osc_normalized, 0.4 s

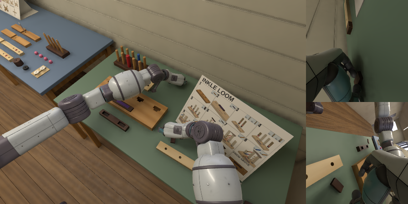R 773 -227 860, 45 21 -87, -41 91 1, 25, tips 24 26 133, 25 90 135, 9 55 92. L 1139 -41 787, 66 26 -71, -36 93 0, 10, tips 24 -36 133, 26 -78 135, 8 -54 93. Base. Camera 408 -381 1637, 47 35 -81, 57 -82 -3

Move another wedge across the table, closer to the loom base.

[0.000, 0.000, 0.000, 0.000, 0.000, 0.000, 0.58, 0.000, 0.000, 0.000, 0.000, 0.000, 0.000, 0.000, 0.000, 0.000, 0.000, 0.000, 0.000, 0.000, 0.000, 0.000, 1.00, 0.010, -0.071, -0.036, 0.013, 0.065, -0.042, -0.003, 0.008, -0.021, 0.000, 0.000, 0.000]
